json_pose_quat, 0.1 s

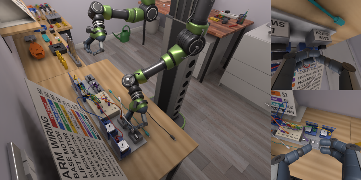R 461 -155 1031, 58 16 -80, 34 -94 6, 18, tips 0 -18 129, 12 17 131, -12 17 131. L 490 293 864, 63 51 -59, -48 85 24, 0, tips 0 8 128, 12 1 129, -12 -11 132. Base. Camera 722 606 1502, -43 -57 -70, -81 59 2
{"right": {"position": [0.461, -0.155, 1.031], "rotation": [0.026, -0.932, -0.171, -0.318], "gripper": 0.018, "thumb": [0.000, -0.018, 0.129], "index": [0.012, 0.017, 0.131], "middle": [-0.012, 0.017, 0.131]}, "left": {"position": [0.490, 0.293, 0.864], "rotation": [0.401, -0.174, 0.874, 0.215], "gripper": 0.000, "thumb": [0.000, 0.008, 0.128], "index": [0.012, 0.001, 0.129], "middle": [-0.012, -0.011, 0.132]}, "base": [0.000, 0.000, 0.000]}

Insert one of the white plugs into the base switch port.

{"right": {"position": [0.461, -0.156, 1.031], "index": [0.012, 0.017, 0.130], "middle": [-0.012, 0.018, 0.130]}, "left": {"position": [0.490, 0.292, 0.861], "thumb": [0.000, 0.001, 0.125], "index": [0.012, 0.003, 0.127], "middle": [-0.012, -0.001, 0.126]}, "base": [0.000, 0.000, -0.001]}
